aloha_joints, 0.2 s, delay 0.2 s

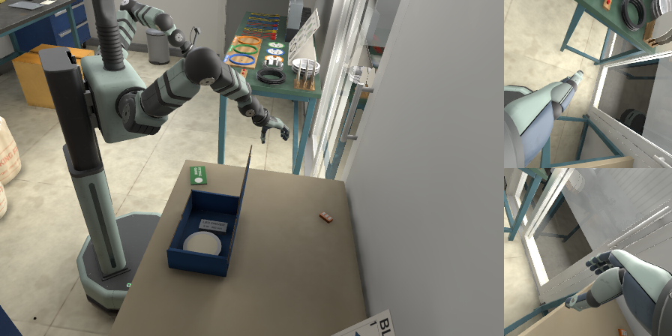R joints 157 37 9 122 26 15 -18, 515 -300 946, 15 2 -99, 98 -15 14, 67, tips 13 0 105, 17 79 105, 3 80 105, -10 80 102. L joints 131 51 78 133 64 6 114, 481 115 1050, 66 -71 -23, -17 -45 88, 25, tips 46 -87 62, 23 -120 81, 4 -129 86, -15 -122 82. Torso joints 657. Base. Camera -140 -1119 1628, 45 64 -62, 85 -51 9
[2.283, 0.898, 1.365, 2.329, 1.116, 0.099, 1.990, 0.31, 0.046, -0.087, 0.062, 0.023, -0.120, 0.081, 0.004, -0.129, 0.086, -0.015, -0.122, 0.082, 2.740, 0.639, 0.152, 2.134, 0.446, 0.253, -0.316, 0.83, 0.013, 0.000, 0.105, 0.017, 0.079, 0.105, 0.003, 0.080, 0.105, -0.010, 0.080, 0.102, 0.657, 0.000, 0.000, 0.000]

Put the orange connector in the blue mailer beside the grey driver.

[2.285, 0.898, 1.366, 2.328, 1.118, 0.096, 1.990, 0.31, 0.046, -0.087, 0.062, 0.022, -0.120, 0.082, 0.004, -0.129, 0.086, -0.015, -0.122, 0.082, 2.708, 0.666, 0.086, 2.002, 0.571, 0.217, -0.161, 0.84, 0.013, -0.001, 0.104, 0.017, 0.080, 0.105, 0.003, 0.080, 0.105, -0.010, 0.080, 0.102, 0.656, 0.000, 0.000, 0.000]
